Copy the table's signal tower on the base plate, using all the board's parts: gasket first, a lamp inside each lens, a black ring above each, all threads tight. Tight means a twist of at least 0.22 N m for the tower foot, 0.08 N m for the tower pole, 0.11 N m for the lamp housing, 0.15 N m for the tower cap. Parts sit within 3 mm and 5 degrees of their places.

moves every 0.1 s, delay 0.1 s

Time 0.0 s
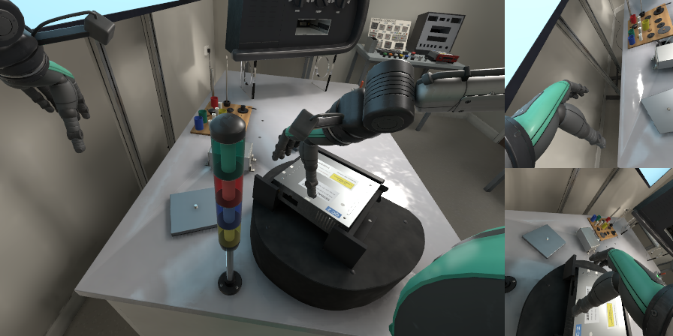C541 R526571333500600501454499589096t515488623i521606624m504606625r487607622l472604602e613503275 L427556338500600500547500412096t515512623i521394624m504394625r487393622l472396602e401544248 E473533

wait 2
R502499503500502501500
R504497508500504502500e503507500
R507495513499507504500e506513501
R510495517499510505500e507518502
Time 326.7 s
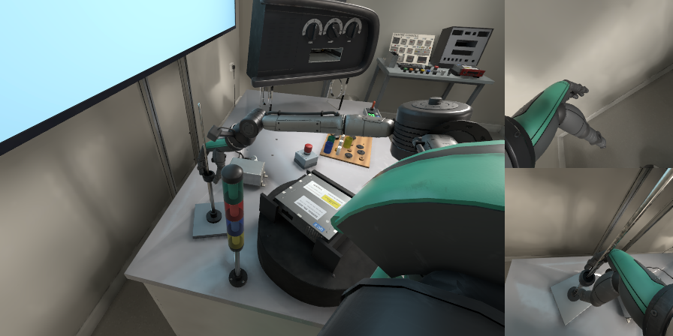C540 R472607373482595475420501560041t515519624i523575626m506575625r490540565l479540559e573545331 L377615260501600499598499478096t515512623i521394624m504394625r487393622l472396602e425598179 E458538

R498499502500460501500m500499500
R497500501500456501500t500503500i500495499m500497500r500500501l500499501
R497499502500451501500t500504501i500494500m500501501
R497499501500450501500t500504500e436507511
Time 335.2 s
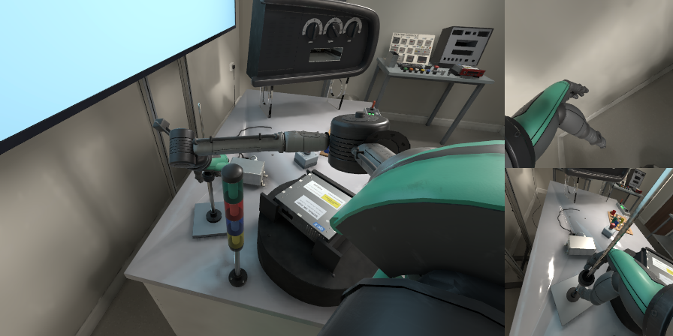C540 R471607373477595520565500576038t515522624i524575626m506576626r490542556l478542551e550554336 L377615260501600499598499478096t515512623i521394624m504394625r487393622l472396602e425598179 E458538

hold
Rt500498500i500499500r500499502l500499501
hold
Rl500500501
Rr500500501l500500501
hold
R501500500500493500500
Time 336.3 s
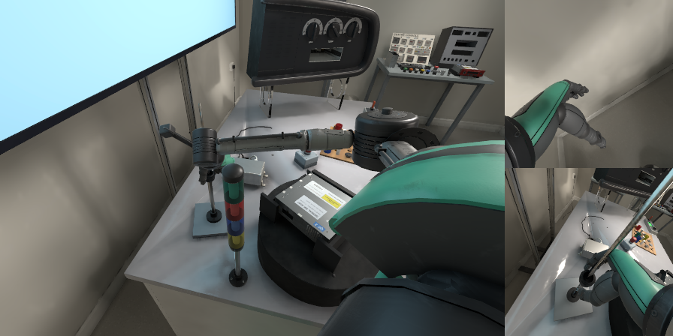C540 R472607373470595505516500599039t515520624i524575626m506575626r490541559l479541554e566549333 L377615260501600499598499478096t515512623i521394624m504394625r487393622l472396602e425598179 E458538

R502499503499448501500
R500498503500455501500
R500499503500459501500
R500498503500462502500e502493500
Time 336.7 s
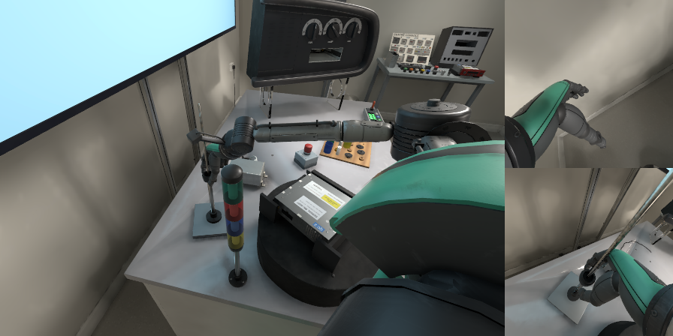C540 R472608373474595484451501587040t515520624i524575626m506575625r490541559l479541554e575545330 L377615260501600499598499478096t515512623i521394624m504394625r487393622l472396602e425598179 E458538

R500498503500464502500
R500498503500465501500m500499501
R499500503500463500500
R498499503500461501500
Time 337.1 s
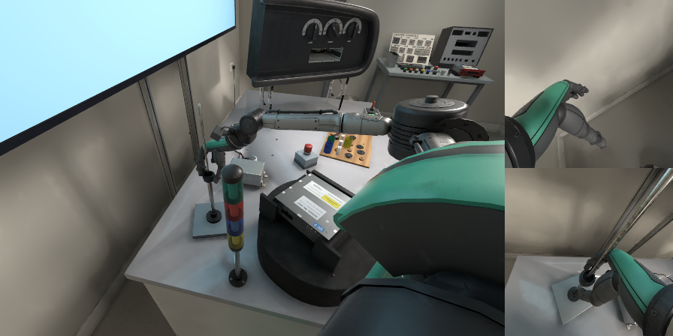C540 R473608374485595474415501553040t515520624i524575626m506575626r490541559l479541554e571545332 L377615260501600499598499478096t515512623i521394624m504394625r487393622l472396602e425598179 E458538

R497499502500458501500t500502500i499499499m500497499r500499507l500498506
R497499501500452501500t500504500m500494499
R496500501500449501500i500499500
R497499499499463501500t500503500i500501500m500501500
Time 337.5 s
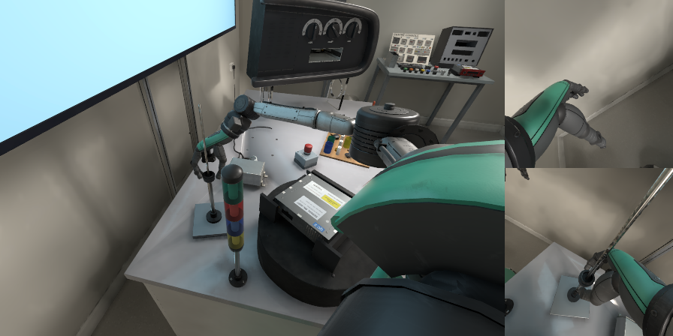C540 R472608374502595469400500491034t515523624i524574625m506571625r491540565l479539559e552551336 L377615260501600499598499478096t515512623i521394624m504394625r487393622l472396602e425598179 E458538

Rt500503500m500502500
Ri500499500m500498500
Rt500507499i500496500m500494499r500501498l500501498
Rt500507498i500495499r500500497l501500497
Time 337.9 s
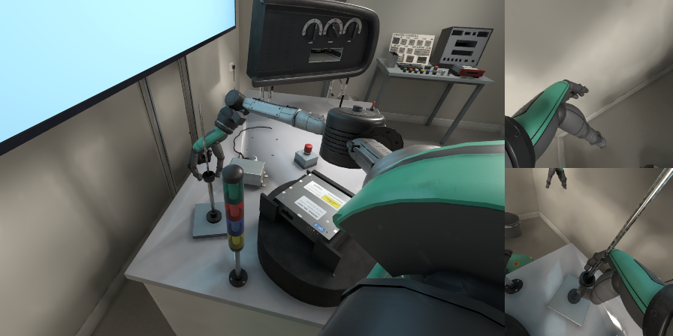C540 R472607374507595469403499477032t515525624i524573625m506572626r490540565l478539559e546551337 L377615260501600499598499478096t515512623i521394624m504394625r487393622l472396602e425598179 E458538

R500500501501502499500t501503499i500498500m500496499l501501497
R501500501501520499500t501503499m500495498r500500497l501501498
R503500500501540500500t501506499i499499500m500494498r500500497l500500498
R505500498500549500500t500509498i499498499l500500498
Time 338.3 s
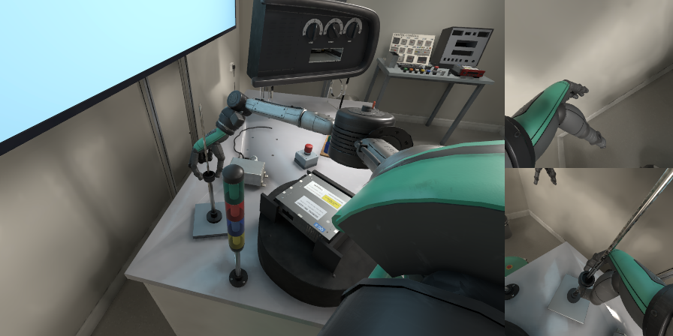C540 R472608374500595469400501504031t516524624i524571625m506571625r491540561l479540556e558550335 L377615260501600499598499478096t515512623i521394624m504394625r487393622l472396602e426598179 E458538

R505499497500546501500t500510498i499497499r499500497l500500498e549483488
R503500497500543500500t500510498i500495499m500493498l500501498
R502500497500539500500t501510498m500491498r500501497l500501498
R501500497500537500500t501509498i499494499r500501498l500501498
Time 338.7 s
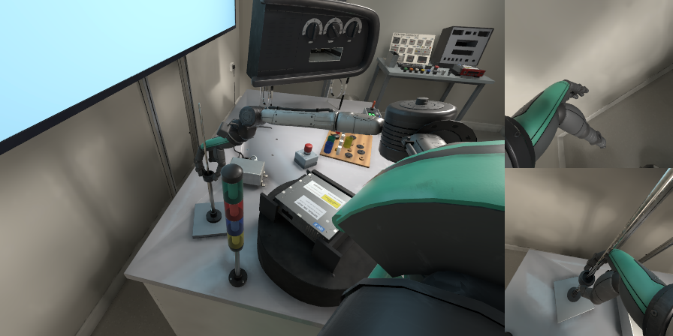C540 R473607374482595475420501560030t515527624i524572625m506572625r490540558l478541553e573544331 L377615260501600499598499478096t515512623i521394624m504394625r487393622l472396602e425598179 E458538

R501500497500535500500l500501498
R501500496500537500500r500501499
R501500496501540500500
R500500496501542500500
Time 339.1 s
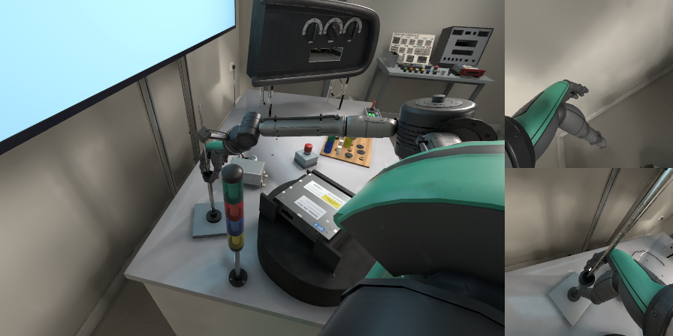C540 R472607373472595487461501592030t515527624i524572625m506572626r490541557l478542551e575544330 L377615260501600499598499478096t515512623i521394624m504394625r487393622l472396602e425598179 E458538

R499500496501547499500r499502499
R498500496500554499500
R497500496501559499500
R497500497501560499500t501508498m499492497
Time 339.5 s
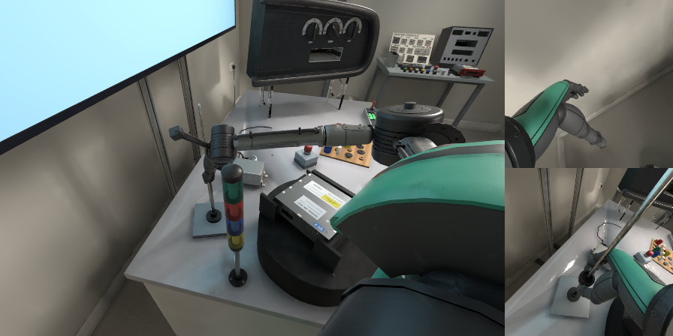C540 R472607373470595509531501595030t515526624i523572625m507571626r490543556l478542551e562550334 L377615260501600499598499478096t515512623i521394624m504394625r487393622l472396602e425598179 E458538

R497499497501544499500t500504499i500498500m500497499
R498499497501521499500t500501500i500501500m500501500
R500499498500506499500t500499500i500502500m501501500
Rt500498500i500502500m500501500
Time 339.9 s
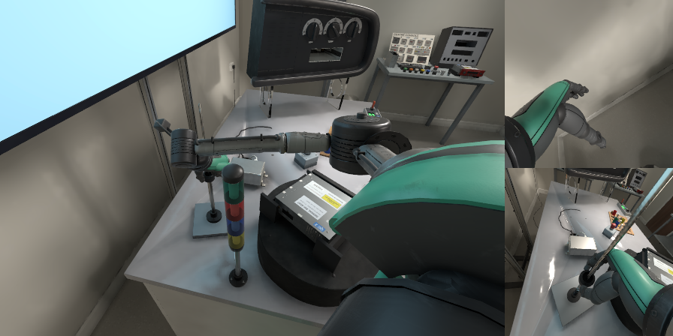C540 R472607373476595521565500576033t515526624i524574625m506574626r490543556l478542551e551554335 L377615260501600499598499478096t515512623i521394624m504394625r487393622l472396602e425598179 E458538

Rt500497500i500502500m500502500
R499500500
hold
Rt500497500r500498504l500499503
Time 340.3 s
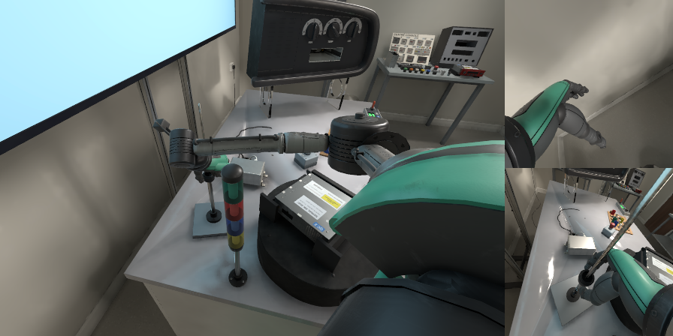C540 R471607373477595520565500576037t515523624i524576625m506576626r490543556l478542551e550554336 L377615260501600499598499478096t515512623i521394624m504394625r487393622l472396602e425598179 E458538

Ri500499500l500498504
Rr500499504
Rt500498500r500499504l501499504
Rr500499504l501499504
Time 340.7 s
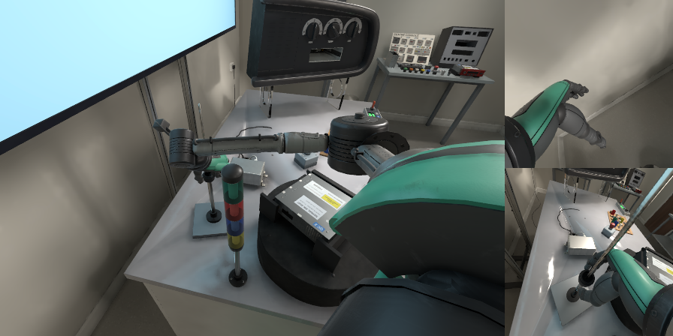C540 R471607373477595520565500576040t515520624i524575625m506576626r490541561l478540556e550554336 L377615260501600499598499478096t515512623i521394624m504394625r487393622l472396602e425598179 E458538

R500500500500499500500r500500502l501499502
R501500501500483500500r500500502l500500501e520492499
R503500502500460500500
R504499502500445501500m500499499
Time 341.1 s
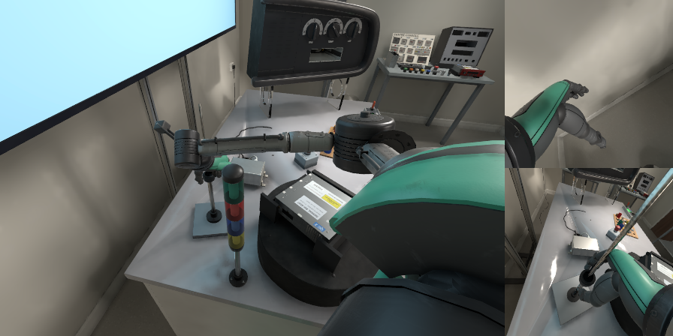C540 R471608373473595514545500589041t515520624i524575625m506576626r490540564l478539558e558552335 L377615260501600499598499478096t515512623i521394624m504394625r487393622l472396602e425598179 E458538

R505500502499440501500l501500501
R503498502500444501500t500499501r500500501e541481487
R501498503500452501500
R500499502500457501500
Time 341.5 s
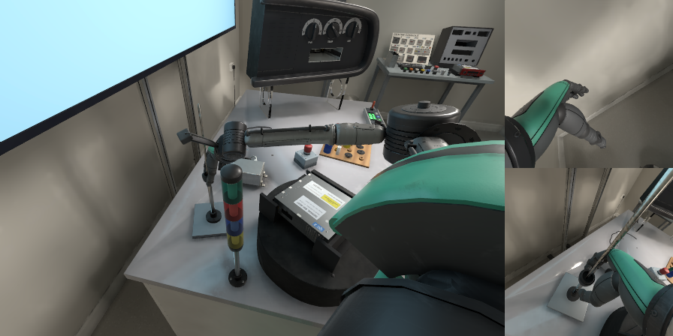C540 R472608373471595491471501596042t514519624i524575625m506575625r490540565l479539559e574545330 L377615260501600499598499478096t515512623i521394624m504394625r487393622l472396602e425598179 E458538

R500500503500460501500
R500498503500463502500
R500498503500465501500m500499501
R500499503500465501500e487502506
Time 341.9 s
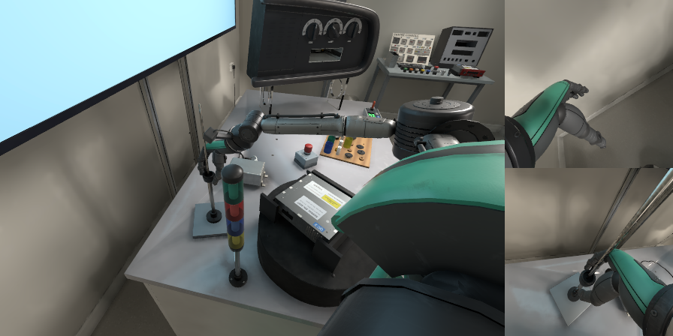C540 R472608373480595477426501568041t515518625i524575625m506575625r490540565l479539559e574544331 L377615260501600499598499478096t515512623i521394624m504394625r487393622l472396602e425598179 E458538

R499500502500462501500
R497499502500460501500m500500499
R497499501499456501500t500505500i500496500m500495499r500500501
R497499501500450500500t500506500i500495500m500494500
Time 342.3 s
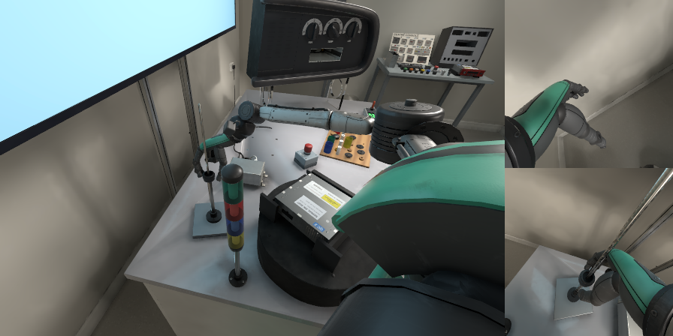C540 R472607374495595469402500519039t515520625i524574625m506574625r490540566l479539559e562548334 L377615260501600499598499478096t515512623i521394624m504394625r487393622l472396602e425598179 E458538

R497500500500451501500t500506500i500495500m500498500
R498499499500469500500t500505500i500501500m500501500
R500499499500488500500t500502499i500499500m500498499
Rt501508498i499497499m500495499r500500499l500500499
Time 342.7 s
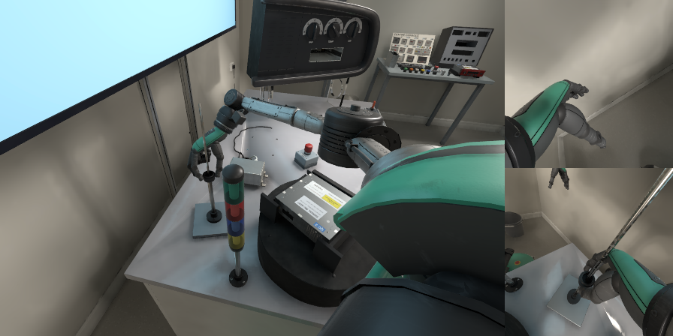C540 R472607374508595470404500473033t515524625i524572625m506572625r490540566l479539559e546551337 L377615260501600499598499478096t515512623i521394624m504394625r487393622l472396602e425598179 E458538

Rt501512497i499493499m500492498r500500497l500500497
Rt501514497i499494499m500492498l501500497
R501500500500507499500t501512497r500500497
R502500500500527499500t500509498i500496499m500493498r500500497l501501498
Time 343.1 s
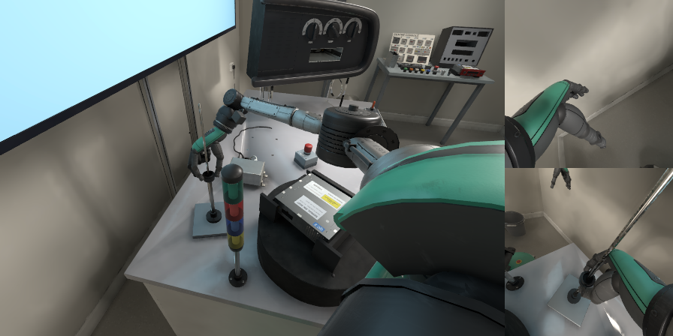C540 R472607374507595470403500476030t515526624i523570625m506571625r490540563l479539556e546551337 L377615260501600499598499478096t515512623i521394624m504394625r487393622l472396602e425598179 E458538

R504500500500545500500i500497499m500494498l500500498
R505500499501550500500t501510498r500500497l500500498e561486488
R505500498501546500500t501512497i499496499m500493498l500500498
R503500498500542500500t501512497i499494499m500491498r500501497l500501498
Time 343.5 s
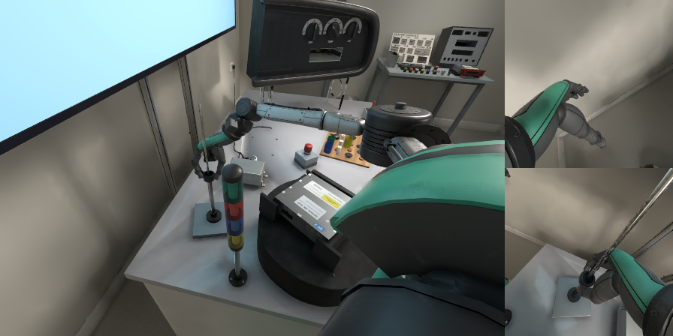C540 R472607374489595472407501537030t515527624i524571625m507572625r490540560l479539554e567547333 L377615260501600499598499478096t515512623i521394624m504394625r487393622l472396602e425598180 E458538

R502500498500539501500i499493499l500501498
R502500497500536500500m499490497r500501498
R502500497500535500500r500501498l500501499
R502501497500536500500
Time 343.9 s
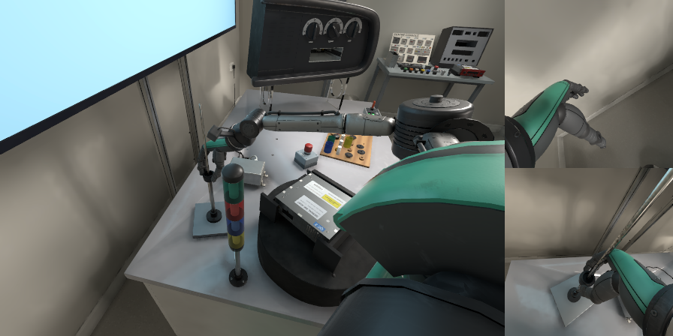C540 R472607373477595479433500574029t515527624i524570625m506572626r490541557l478541552e575544330 L377615260501600499598499478096t515512623i521394624m504394625r487393622l472396602e425598179 E458538

R501501497500538500500
R501500497500540499500r500502499
R500500496500547499500
R499501496501554499500
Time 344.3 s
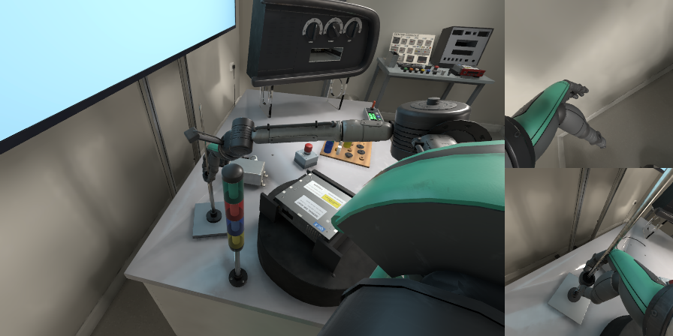C540 R472607373469595493481501598029t515527624i524570625m506572626r490543556l478541551e574545330 L377615260501600499598499478096t515512623i521394624m504394625r487393622l472396602e425598179 E458538

R498500496501559499500
R498500497500560498500t500510498m500491498e439520512
R498500497500545498500t500505499i499497499m500496499
R499499497500522498500t500501500i500501500m500501500
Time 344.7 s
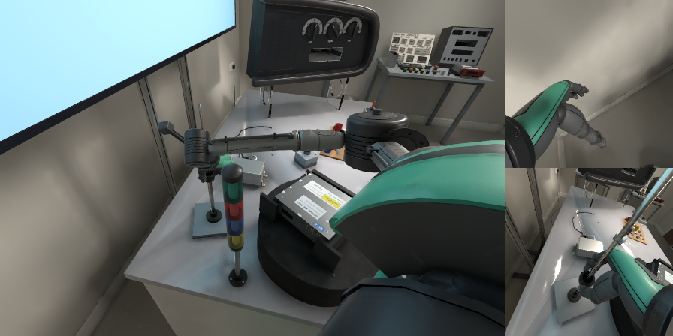C540 R472607373475595519561500579030t515526624i524570625m506571626r490543556l478541551e553553335 L377615260501600499598499478096t515512623i521394624m504394625r487393622l472396602e425598179 E458538

Rt500499500i500502500m500501500
Rt500498500i500502500m500501500
R501500499t500498500i500502500m500502500
Rt500497500i500503500m500504500
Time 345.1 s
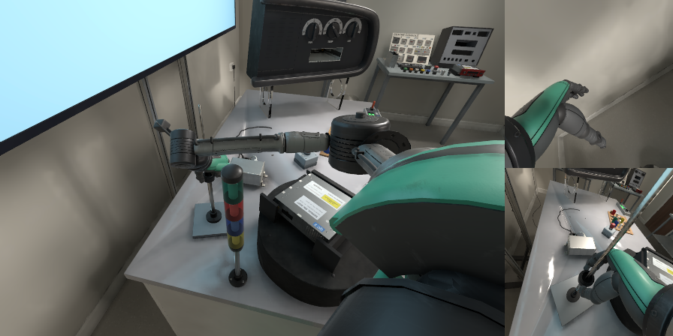C540 R471607373476595520565500576034t515525624i525574625m506574626r490543556l478541551e550554336 L377615260501600499598499478096t515512623i521394624m504394625r487393622l472396602e425598179 E458538

Rt500497500m500502500
Rt500497500i500501500r500499501l500500501
Rt500497500i499499500m500499499r500498504
Rt500497500r500499503l501498505
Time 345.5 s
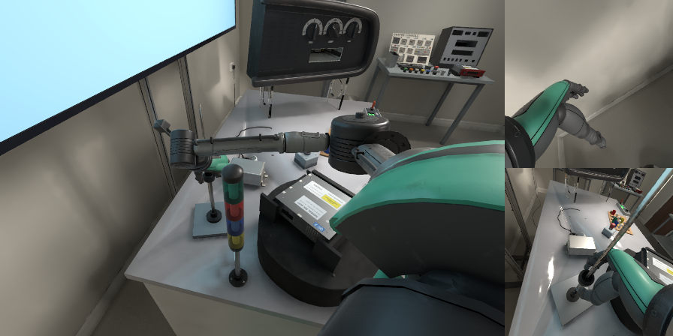C540 R472608373477595520565500576039t515521624i524575625m506576626r490542557l478541552e550554336 L377615260501600499598499478096t515512623i521394624m504394625r487393622l472396602e425598179 E458538

Rr500499506l500499503
hold
Rl500500502
Rr500500502
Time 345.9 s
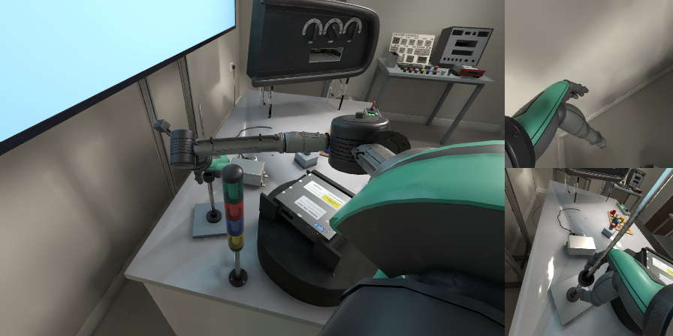C540 R472608373477595520565500576041t515519624i524575625m506575625r490541563l478540556e550554336 L377615260501600499598499478096t515512623i521394624m504394625r487393622l472396602e425598179 E458538

Rr500500502
R501500501500484500500l500500502
R502500502500461501500r500499501
R504500503500445501500e557480490
R504499502500440501500l501500501e553478487
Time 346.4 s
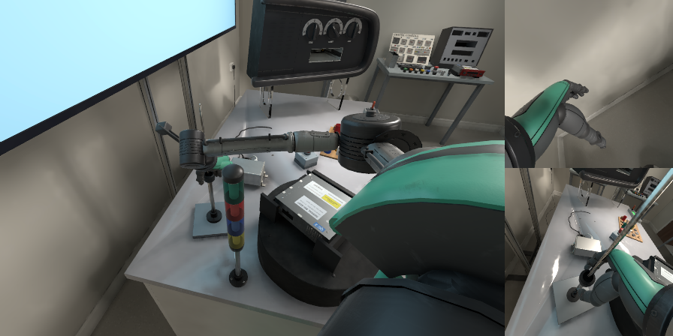C540 R472608373471595511536500593041t515519624i524575625m506575625r490540565l478540558e564550334 L377615260501600499598499478096t515512623i521394624m504394625r487393622l472396602e425598179 E458538

R503498502500444501500r500500501l501499501e541481487
R502499502500451501500
R500499503500457501500
R500499503500460501500m500499500
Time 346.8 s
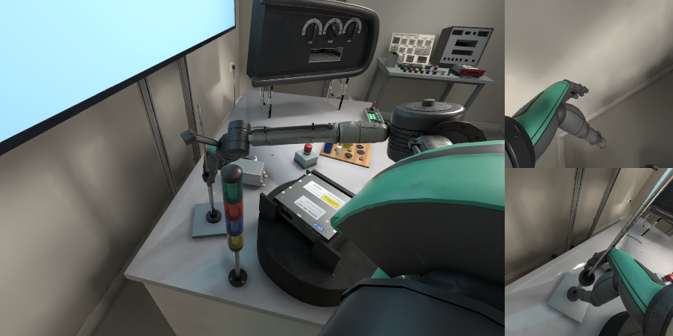C540 R472608373472595488464501593041t515519624i524575626m506576625r490540566l479539559e575544330 L377615260501600499598499478096t515512623i521394624m504394625r487393622l472396602e425598179 E458538

R500498503500463501500
R500498503500464501500
R499499503500464501500
R498499503500462501500
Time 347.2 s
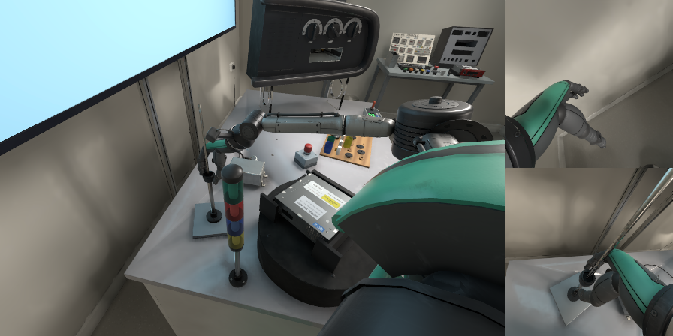C540 R473608373482595476422501563041t515519624i524575625m506575625r490540566l479539559e572545331 L377615260501600499598499478096t515512623i521394624m504394625r487393622l472396602e425598179 E458538

R497499502500459501500
R497499501500455501500t500505500i500494500m500495500
R497500501499449501500t500511500i500489500m500489500
R497499500499455501500t500504500i500499500m500499500
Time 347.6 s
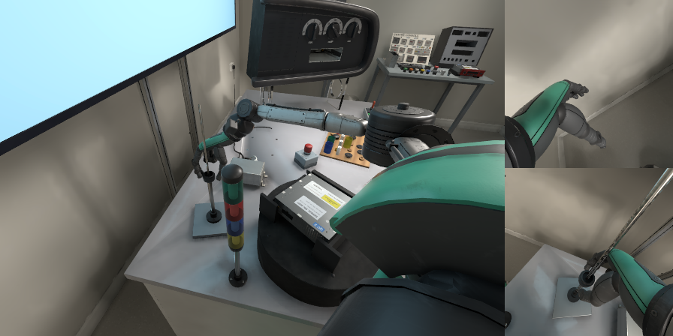C540 R472608374497595469400500509036t515522624i524572626m506573625r490540566l479539559e556551336 L377615260501600499598499478096t515512623i521394624m504394625r487393622l472396602e425598179 E458538

R498500498500474500500t501507498i499497498m500498498r500500498l500501498
R501500499t502516495i499495498m500496497r500500497
Rt502518495i499493498m500493498l501500497
R502499500500500500500t501519495i499490498m500491498r500500497l501500498
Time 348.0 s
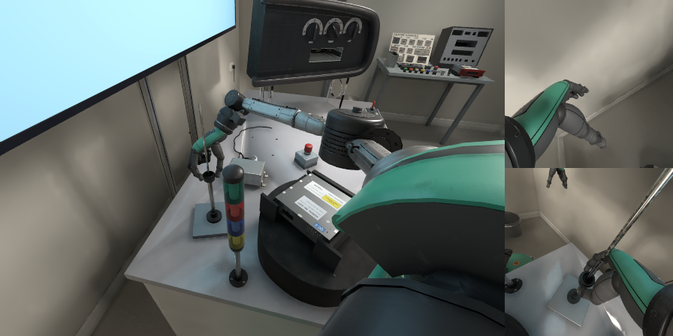C540 R472608374507595470403500476030t515525624i523570625m506571624r491540564l479540558e547552336 L377615260501600499598499478096t515512623i521394624m504394625r487393622l472396602e425598179 E458538

Ri499489498m500490497r500500497l501500498
R501500500500510499500m500489497l500500498
R502500500500532499500r499500497l500500498
R504500499500547500500l500500498
